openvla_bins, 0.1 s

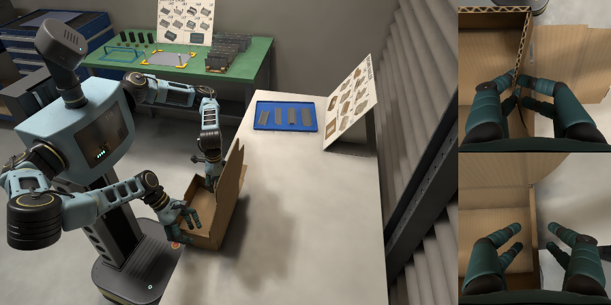R -122 254 944, 57 73 37, -35 62 -70, 40, tips 18 -28 131, 19 28 131, -19 28 131, -19 -28 131. L -41 120 1139, 9 75 66, 31 -65 69, 0, tips 18 -17 115, 19 -31 134, -19 -26 134, -19 -12 112. Base. Camera 1687, -6 -74 -67

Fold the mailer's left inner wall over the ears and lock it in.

128 128 128 128 128 128 93 128 128 128 128 128 128 128 128 128 128 128 128 128 128 128 128 128 128 0 128 128 128 128 128 128 128 128 128 128 128 128 128 128 128
